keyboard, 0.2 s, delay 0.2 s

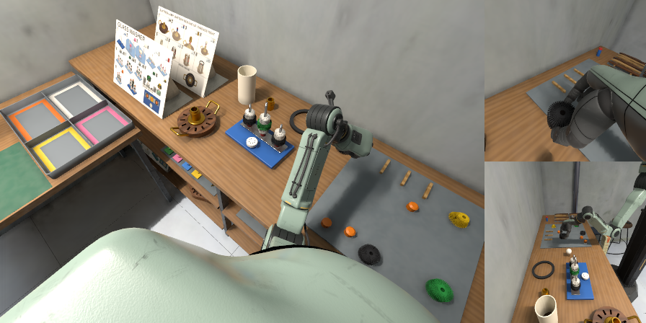R 355 609 484, 12 91 40, 96 -1 -28, 31, tips 19 22 149, 19 91 150, 8 54 76, -14 51 68. Base. Camera 767, 0 82 57, 100 0 0

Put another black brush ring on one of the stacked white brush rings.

> a33 r9 w34 x15
